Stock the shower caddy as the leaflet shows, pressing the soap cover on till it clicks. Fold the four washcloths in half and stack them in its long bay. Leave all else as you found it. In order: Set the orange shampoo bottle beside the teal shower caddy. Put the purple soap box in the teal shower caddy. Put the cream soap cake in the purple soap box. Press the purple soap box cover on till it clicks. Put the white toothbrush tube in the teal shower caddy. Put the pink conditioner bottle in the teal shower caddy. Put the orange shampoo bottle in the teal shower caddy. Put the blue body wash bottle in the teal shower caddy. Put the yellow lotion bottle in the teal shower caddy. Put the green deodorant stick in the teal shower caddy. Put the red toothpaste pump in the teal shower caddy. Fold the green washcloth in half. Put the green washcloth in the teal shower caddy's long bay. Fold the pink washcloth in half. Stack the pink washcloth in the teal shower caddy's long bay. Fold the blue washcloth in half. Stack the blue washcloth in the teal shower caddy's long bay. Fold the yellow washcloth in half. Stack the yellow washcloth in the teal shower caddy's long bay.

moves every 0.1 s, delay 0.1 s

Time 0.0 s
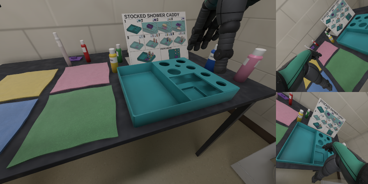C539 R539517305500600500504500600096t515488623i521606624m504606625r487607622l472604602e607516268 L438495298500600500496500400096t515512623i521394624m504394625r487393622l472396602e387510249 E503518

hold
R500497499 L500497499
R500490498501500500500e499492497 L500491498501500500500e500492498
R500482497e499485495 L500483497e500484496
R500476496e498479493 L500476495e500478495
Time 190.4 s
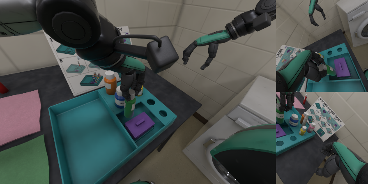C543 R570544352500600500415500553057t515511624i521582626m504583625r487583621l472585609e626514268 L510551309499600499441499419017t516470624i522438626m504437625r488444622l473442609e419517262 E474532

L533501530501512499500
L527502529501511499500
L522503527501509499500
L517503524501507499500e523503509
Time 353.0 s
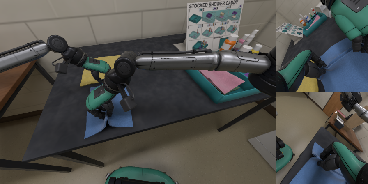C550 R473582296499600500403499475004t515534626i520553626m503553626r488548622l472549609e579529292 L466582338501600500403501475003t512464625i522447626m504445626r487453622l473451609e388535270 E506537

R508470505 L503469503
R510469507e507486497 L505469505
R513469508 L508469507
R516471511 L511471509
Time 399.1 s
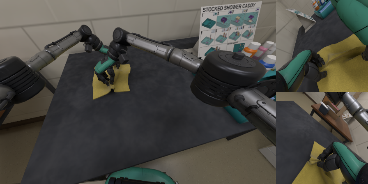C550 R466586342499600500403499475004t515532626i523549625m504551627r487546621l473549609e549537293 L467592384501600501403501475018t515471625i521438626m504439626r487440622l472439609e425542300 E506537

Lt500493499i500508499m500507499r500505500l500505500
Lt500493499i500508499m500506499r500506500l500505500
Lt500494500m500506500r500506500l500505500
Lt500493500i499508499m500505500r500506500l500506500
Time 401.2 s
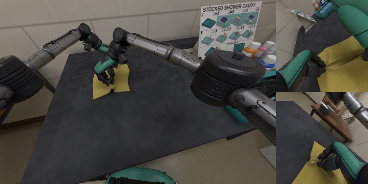C550 R466586342499600500403499475004t515532626i523549625m504551627r487546621l473549609e549537293 L466591384501600500403501475000t514460624i520446627m504450626r487453622l472452609e425541299 E506537

hold
Lt505469485r500499500l500499500
Lt503480491i500513495m500503497r499493501l498494501
Lt501504499i501492500m499489500r499481501l497482502
Lt501523500i501479499m500475499r499473500l500471500
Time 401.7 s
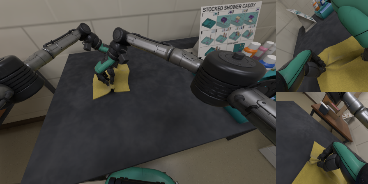C550 R466586342499600500403499475004t515532626i523549625m504551627r487546621l473549609e549537293 L466591384501600500403501475000t515459624i521444627m504446627r486447623l470445610e425541299 E506537

Lt500528500i500477498m500478499r501476499
Lm500486499
Lt500510500m500492499r501493499l502493499
Li500496500
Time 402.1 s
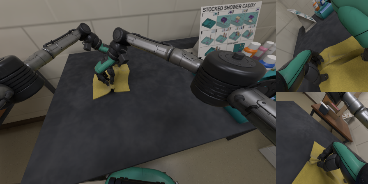C550 R466586342499600500403499475004t515532626i523549625m504551627r487546621l473549609e549537293 L466591384501600501403501475047t515485624i521422625m504425625r487423622l472421610e425541300 E506537

Lr500498500
Li499500500
Li500501500
L497498499
L494497498500500499500
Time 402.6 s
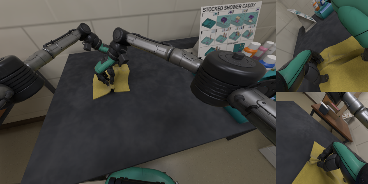C550 R466586342499600500403499475004t515532626i523549625m504551627r487546621l473549609e549537293 L466591383501600500403501475049t515485624i521421625m504421625r487421622l473419609e424541299 E506537

L491498497
L490499497500500499500
L494500498
hold
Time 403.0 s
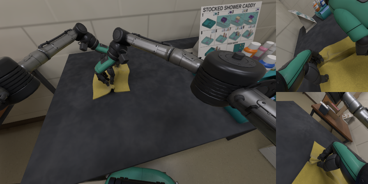C550 R466586342499600500403499475004t515532626i523549625m504551627r487546621l473549609e549537293 L463590383502600501403502475049t515485624i521421625m504421625r487421622l473419609e422542298 E506537

hold
L500499500
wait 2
L502501500
L503503500
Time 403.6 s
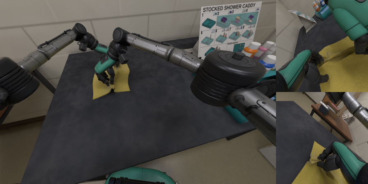C550 R466586342499600500403499475004t515532626i523549625m504551627r487546621l473549609e549537293 L463590383502600501403502475049t515485624i521421625m504421625r487421622l473419609e422542298 E506537

L503504500
L502504501
L501503501
L501503500
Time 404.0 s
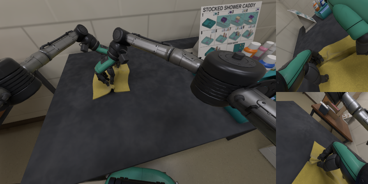C550 R466586342499600500403499475004t515532626i523549625m504551627r487546621l473549609e549537293 L464592383502600500403502475049t515485624i521421625m504421625r487421622l473419609e423542299 E506537

L501503499
hold
L500502500
hold
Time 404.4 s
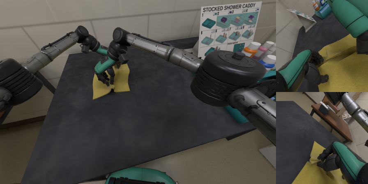C550 R466586342499600500403499475004t515532626i523549625m504551627r487546621l473549609e549537293 L464593383502600501403502475049t515485624i521422625m504421625r487421622l473419609e423543299 E506537

Lt500499500
Li499500500
Lt500497500i499503500m500502500r500503500l500502500
Lt500495500i500505500m500504500r500505500l500504500
Lr500505500
Lt500495500i500504500m500504500r500505500l499504500
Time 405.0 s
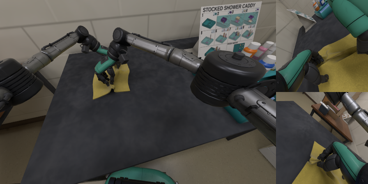C550 R466586342499600500403499475004t515532626i523549625m504551627r487546621l473549609e549537293 L464593383502600501403502475046t515485624i521424625m504423625r487424622l473421609e423543299 E506537

Lt500495500i500504500m500505500r500505500l500504500
Lt500495500i500504500r500505500l500504500
Lt500494500i500505500m500505500r500505500l500504500
Lt500498500i500505500m500505500r500505500l500504500
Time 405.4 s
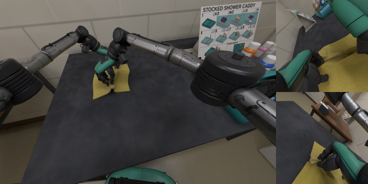C550 R466586342499600500403499475004t515532626i523549625m504551627r487546621l473549609e549537293 L464593383502600501403502475042t515484625i521428625m504428625r487430622l473426609e423543299 E506537

Li500505500m500505500r500505500l500504500
L501502500500501499500i500505500m500505500r500505500l500505500
Li500505500m500505500r500505500l500505500e500498500
Li500506500m500505500r500505500l500505500
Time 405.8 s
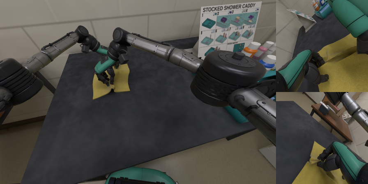C550 R466586342499600500403499475004t515532626i523549625m504551627r487546621l473549609e549537293 L464593383503600501403503476038t515486625i521433626m504433625r487436622l473431609e423542299 E506537

L499502500i500506500m500505500r500505500l500505500
L499501499i500506500m500505500r500505500l500506500
Li500507500m500505500r500505500l500506500
Li500507500m500505500r500506500l500506500
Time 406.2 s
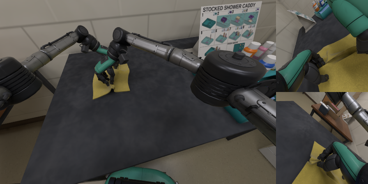C550 R466586342499600500403499475004t515532626i523549625m504551627r487546621l473549609e549537293 L464592383503600501403503476031t515485625i521438626m504439626r487442622l472438609e422542299 E506537

Li500508499m500506500r500506500l500506500
L500501500500500501500i500509499m500506500r500506500l500506500
Li500509499m500506500r500506500l500506500
Li500508498m500506499l500506500
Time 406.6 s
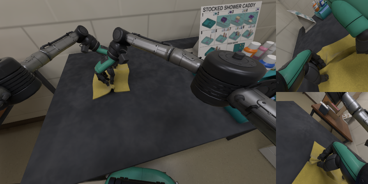C550 R466586342499600500403499475004t515532626i523549625m504551627r487546621l473549609e549537293 L464592383502600501403502476024t515484625i521446626m504445626r487449622l472445610e423542299 E506537

Li500507498m500506499l500505500
Lm500506500
L499501500t501486498i500503499m500502499
Lt502473495i498509496m501504497
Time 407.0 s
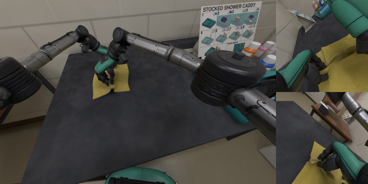C550 R466586342499600500403499475004t515532626i523549625m504551627r487546621l473549609e549537293 L464592383502600501403502476017t515484625i521454624m504451626r487453622l472451610e423542299 E506537

Lt503463489i498514493m501507495
Lt504466489i498515493m501509496
Lm500507497
Lt504470489
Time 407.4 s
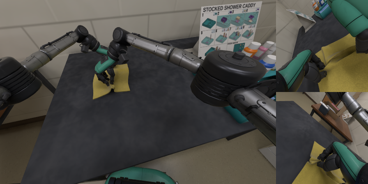C550 R466586342499600500403499475004t515532626i523549625m504551627r487546621l473549609e549537293 L463592383502600501403502476002t514472624i520456623m505454624r487453622l472451610e423542299 E506537

Lt504468488m500507497
hold
Lt504470489i498514493
L500499499t503473491i499512494m501506497
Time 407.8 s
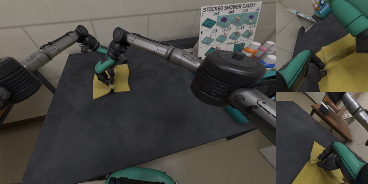C550 R466586342499600500403499475004t515532626i523549625m504551627r487546621l473549609e549537293 L463592383502600501403502476002t514471624i521455624m504455624r487453622l472451610e423542299 E506537

L499497499t503475492i499511495m501505498
R500499500 L498494499500500500500t503477493i499510495
R500498500 L496491498t503479493
R501496500 L495489498t503479494i502510496m499504498
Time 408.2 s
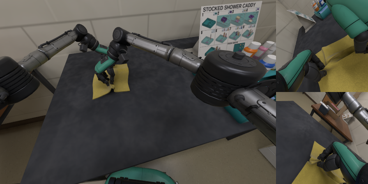C550 R466586342499600500403499475004t515532626i523549625m504551627r487546621l473549609e549537293 L462590382502600501403502476002t514471624i518454624m505455625r487453622l472451610e421541298 E506537

R501495500 L495488498t503480494
R501494500 L496487498500500501500
R501494500 L497487498i498509496
R501493500 L498488499i497508496
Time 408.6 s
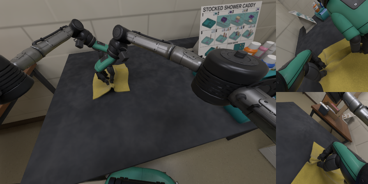C550 R467584342499600500403499475004t515532626i523549625m504551627r487546621l473549609e549536293 L460585382501600501403501476001t515471624i522454624m503455625r487453622l472451610e419539297 E506537

R501493500 L499489499t502481494
L499493499
hold
L500499500
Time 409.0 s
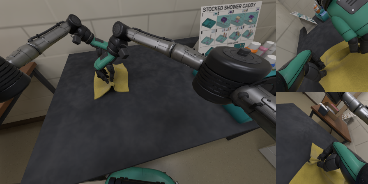C550 R467582342499600500403499475004t515532626i523549625m504551627r487546621l473549609e550535293 L460583381501600501403501476002t514470624i519453624m503455625r487453622l472451610e419538297 E506537

hold
R500498499 L501498500
R501490498 L501490499
R502481497 L501481497
R503475495 L502474494
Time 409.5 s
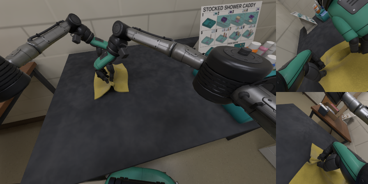C550 R467580341499600500403499475004t515532626i523549625m504551627r487546621l473549609e551534294 L460580381501600501403501476002t514470624i519453624m503455625r487453622l472451610e418536297 E506537

R504472491e512484501 L504471492e493487497
R507471488 L506470489e491486496
R509472486 L508472486
R511474483 L511475483
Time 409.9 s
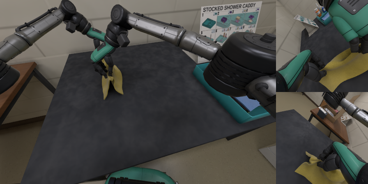C550 R469568338499600500403499475004t515532626i523549625m504551627r487546621l473549609e557527294 L462568378501600501403501476002t514470624i519453624m503455625r487453622l472451610e414532295 E506537

R513477481 L514477481
R516481479 L516481478
R518485477 L517484477
R519487475 L518486476499500499500
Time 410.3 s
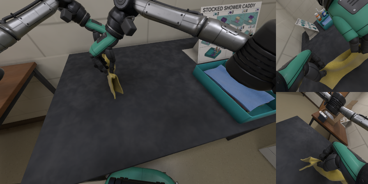C550 R475559329499600500403499475004t515532626i523549625m504551627r487546621l473549609e569524293 L468559369501600501403501476002t514470624i519453624m503455625r487453622l472451610e409530292 E506537

R519488476e529493494 L518488476
R519491477 L518490477499499500500
R518493478 L518492478e493494494
R516494480 L516494480
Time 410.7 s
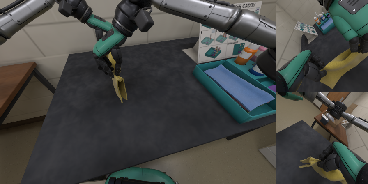C550 R484555319499600500403499475004t515532626i523549625m504551627r487546621l473549609e581522291 L476554359501600500403501475002t514470624i519453624m503455625r487453622l472451610e406528290 E506537

R514496483 L514496483
R512498486499499500500 L512498486
R510498489 L510499489
R506499493 L505499493
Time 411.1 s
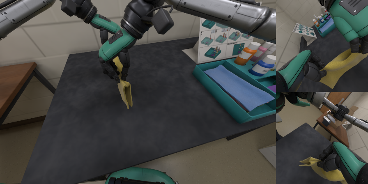C550 R489554313499600500403499475004t515532626i523549625m504551627r487546621l473549609e588522288 L482553353501600500403501475002t514470624i519453624m503455625r487453622l472451610e404528289 E506537

hold
hold
hold
hold
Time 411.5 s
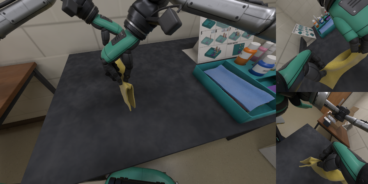C550 R490554311499600499403499475004t515532626i523549625m504551627r487546621l473549609e588522288 L483553351501600500403501475002t514470624i519453624m503455625r487453622l472451610e404528289 E506537

hold
hold
hold
hold
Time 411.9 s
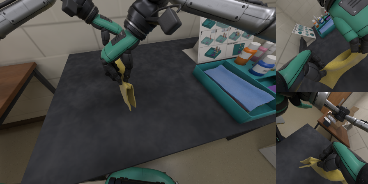C550 R490554311499600499403499475004t515532626i523549625m504551627r487546621l473549609e588522288 L483553351501600500403501475002t514470624i519453624m503455625r487453622l472451610e404528289 E506537

hold
hold
hold
hold
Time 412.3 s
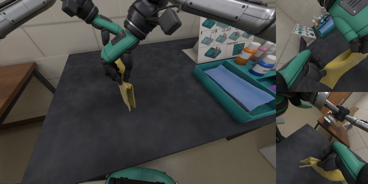C550 R490554311499600499403499475004t515532626i523549625m504551627r487546621l473549609e588522288 L483553351501600500403501475002t514470624i519453624m503455625r487453622l472451610e404528289 E506537

hold
hold
hold
hold
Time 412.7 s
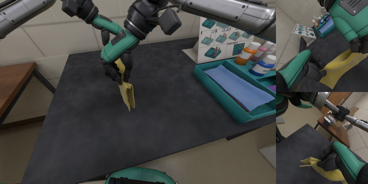C550 R490554311499600499403499475004t515532626i523549625m504551627r487546621l473549609e588522288 L483553351501600500403501475002t514470624i519453624m503455625r487453622l472451610e404528289 E506537

hold
hold
hold
hold
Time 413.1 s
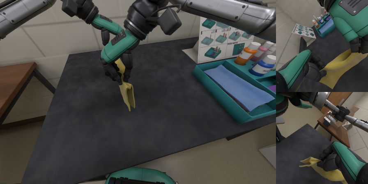C550 R490554311499600499403499475004t515532626i523549625m504551627r487546621l473549609e588522288 L483553351501600500403501475002t514470624i519453624m503455625r487453622l472451610e404528289 E506537

hold
B500495500
B501485500
R503499500 B501473500
B501462499
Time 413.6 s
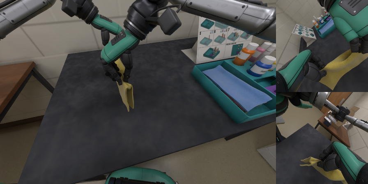C550 R491554311500600499403500474004t515532626i523549625m504551627r487546621l473549609e590522288 L483553351502600500403502475002t514470624i519453624m503455625r487453622l472451610e406528288 E506537

B502453498
B502446498
B502440499
B502435499
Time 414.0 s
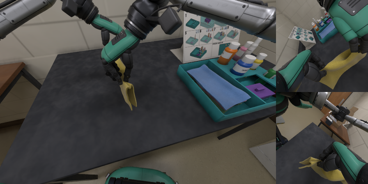C550 R491554311499600499403499475004t515532626i523549625m504551627r487546621l473549609e589522288 L483553351501600500403501475002t514470624i519453624m503455625r487453622l472451610e405528288 E506537

B503432498
B503432498
B503434498
B502437499
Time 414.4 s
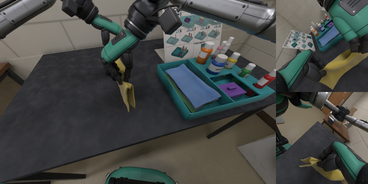C550 R490553311499600499403499475004t515532626i523549625m504551627r487546621l473549609e588522288 L482553351501600500403501475002t514470624i519453624m503455625r487453622l472451610e404528289 E506537

B502443499
B502450499
B501459498
B501468499
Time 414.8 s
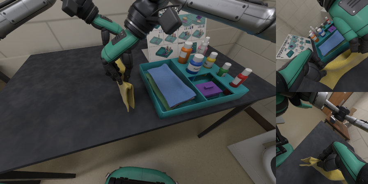C550 R490553311499600499403499475004t515532626i523549625m504551627r487546621l473549609e587522288 L482553351501600500403501475002t514470624i519453624m503455625r487453622l472451610e403528289 E506537

B501479500
L497500500
hold
hold
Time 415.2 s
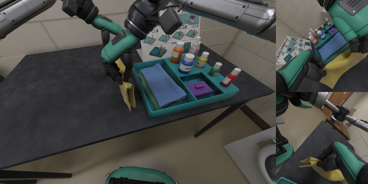C550 R490553311499600499403499475004t515532626i523549625m504551627r487546621l473549609e588522288 L483553351501600500403501475002t514470624i519453624m503455625r487453622l472451610e404528289 E506537

hold
hold
hold
hold
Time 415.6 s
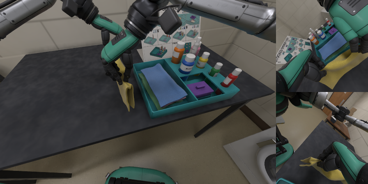C550 R490553311499600499403499475004t515532626i523549625m504551627r487546621l473549609e588522288 L483553351501600500403501475002t514470624i519453624m503455625r487453622l472451610e404528289 E506537

hold
hold
hold
hold
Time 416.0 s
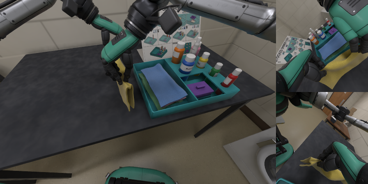C550 R490553311499600499403499475004t515532626i523549625m504551627r487546621l473549609e588522288 L483553351501600500403501475002t514470624i519453624m503455625r487453622l472451610e404528289 E506537

hold
hold
hold
hold
